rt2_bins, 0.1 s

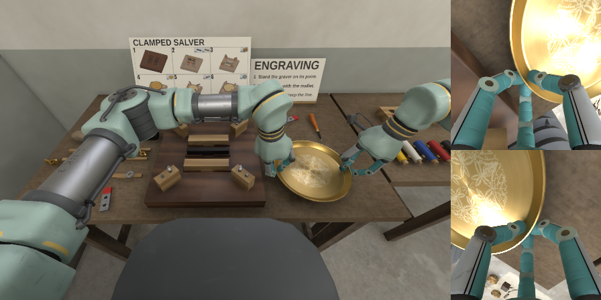R 423 -362 840, 0 27 -96, 1 -96 -27, 2, tips 0 -9 145, 7 7 144, -6 6 145. L 420 -150 839, 0 -26 -97, 2 -97 26, 1, tips 0 11 145, 6 -5 145, -6 -4 145. Base. Head 0 49. Camera 104 -3 1288, 66 0 -75, 0 -100 0

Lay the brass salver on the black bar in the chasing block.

0 128 128 137 127 128 128 255 128 128 128 128 128 128 128 128 128 128 128 137 128 128 128 254 128 128 128 128 128 128 128 128 128 128 128 128 128 128
